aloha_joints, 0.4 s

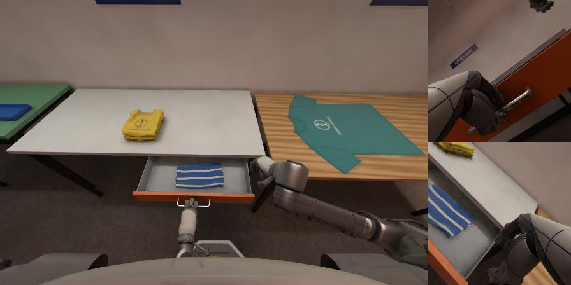R joints 12 51 -53 140 7 -80 61, 435 -192 902, 0 0 -100, 98 21 0, 48, tips 13 19 134, 25 83 136, 7 83 135, -12 83 132. L joints -10 29 -68 92 -89 -65 116, 350 96 741, 67 0 -74, -74 0 -67, 5, tips 17 -41 132, 24 -62 134, 6 -63 133, -11 -63 131. Torso joints 807. Base. Head 0 50. Camera 129 0 1501, 64 0 -77, 0 -100 0
[-0.167, 0.497, -1.195, 1.600, -1.550, -1.136, 2.024, 0.05, 0.017, -0.041, 0.132, 0.024, -0.062, 0.134, 0.006, -0.063, 0.133, -0.011, -0.063, 0.131, 0.210, 0.887, -0.932, 2.450, 0.115, -1.404, 1.059, 0.47, 0.013, 0.019, 0.134, 0.025, 0.083, 0.136, 0.007, 0.083, 0.135, -0.012, 0.083, 0.132, 0.807, 0.000, 0.000, 0.000, 0.001, 0.874]

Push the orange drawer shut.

[-0.107, 0.475, -1.152, 1.573, -1.496, -1.086, 2.005, 0.00, 0.021, -0.075, 0.114, 0.022, -0.044, 0.125, 0.006, -0.056, 0.130, -0.011, -0.058, 0.129, 0.210, 0.887, -0.932, 2.450, 0.114, -1.404, 1.059, 0.47, 0.014, 0.019, 0.134, 0.025, 0.083, 0.136, 0.007, 0.083, 0.135, -0.012, 0.083, 0.132, 0.807, 0.000, 0.000, 0.000, 0.002, 0.874]
